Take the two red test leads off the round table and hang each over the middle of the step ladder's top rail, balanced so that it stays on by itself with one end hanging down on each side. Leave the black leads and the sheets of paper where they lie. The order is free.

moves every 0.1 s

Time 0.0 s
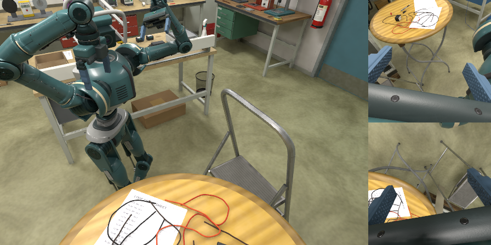C540 R429602425500600500526499596110e363583415 L468592504496542409408534520110e500632583

hold
R500500499
R501500496501503498500
R503499491501508496500
R504499484502512493500e495508492
R505499477504516491500e493513486
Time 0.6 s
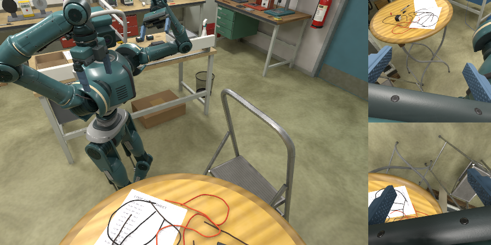C540 R430601421507600502536496593110e361585414 L468592504496541409408534520110e500632583

R507499470506521489500e492516484
R508499463507526487500e491519482
R509501457509530486500e491523480
R510504452511533486500e492526478
R512507447514535486500e493529477
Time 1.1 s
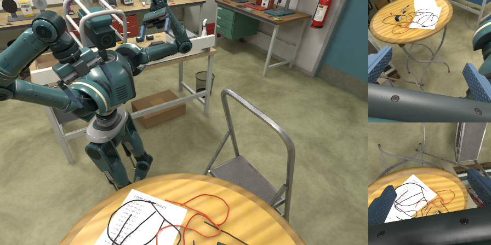C540 R434602399533594507574469560110e357597403 L468592504495541409408534520110e500632583

R514511441516537486500e496532475
R515517437519539486500e499536474
R518522437521539488500e502537475
R522528437523540489500e508538474
R526533439524539490500e513537475
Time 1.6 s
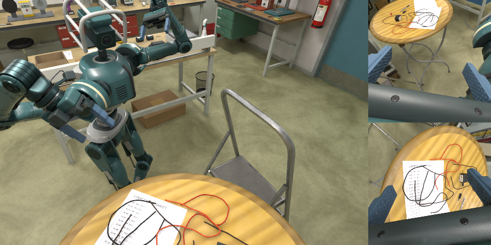C540 R442612364561579505579441481110e357616389 L468592504496541409408534520110e500632583

R530537442525538491500e517537477
R534540448524535493500e521536479
R540541455523533494500e527533480
R545541461523532494500e531530482
R547539469520529495500e531525486
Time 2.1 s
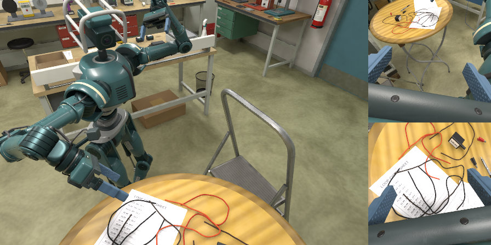C540 R462634336572569496535459416110e371635377 L468592504496542409408534520110e500632583

R549536476518527496500e533521489
R550531483516524495500e534517491
R550526489514522495500e534514494 Le499500500
R547520494511519496500e532511495
R544514498509516495500e530507497
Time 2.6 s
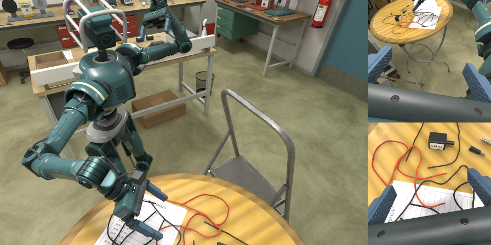C540 R489651327573566484491486401110e390645372 L468592504496542409408534520110e500632583

R540511500507513495500e527503499 Le500500499
R537507502505512495500e526501499
R532503503504510496500e522501501
R525502504503507497500e518500501
R519501504502505497500e512499501
